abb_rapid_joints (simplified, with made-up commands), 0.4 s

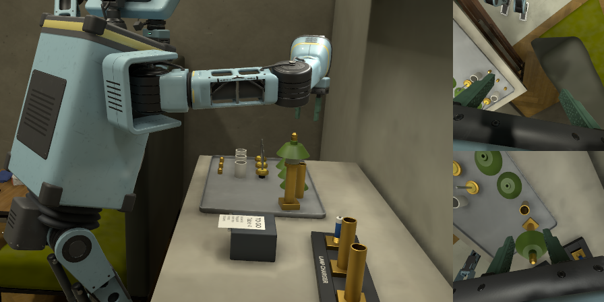R joints 112 40 -79 76 -90 104 14, 569 -285 1100, -1 -1 -100, 39 -92 0, 49. L joints 4 139 37 119 138 -79 47, 354 250 1213, 0 0 -100, 0 100 0, 110. Torso joints 470. Base. Camera -516 -1195 1382, 62 73 -28, 77 -64 4
T_ROB_R: MoveAbsJ [112.1,39.5,-79.0,76.4,-90.2,104.4,14.2], v10, fine, tool0;
T_ROB_R: g_MoveTo 48.9;
T_ROB_L: MoveAbsJ [3.7,139.0,36.8,118.8,137.8,-78.9,46.6], v10, fine, tool0;
T_ROB_L: g_MoveTo 110.0;
Set_torso [470.2];
Set_base [0.0,0.0,0.0];

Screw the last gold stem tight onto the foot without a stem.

T_ROB_R: MoveAbsJ [106.8,38.4,-82.4,75.9,-92.9,96.6,14.7], v200, fine, tool0;
T_ROB_L: MoveAbsJ [3.6,138.9,36.7,118.8,137.8,-78.8,46.5], v10, fine, tool0;
Set_base [0.0,0.2,0.0];
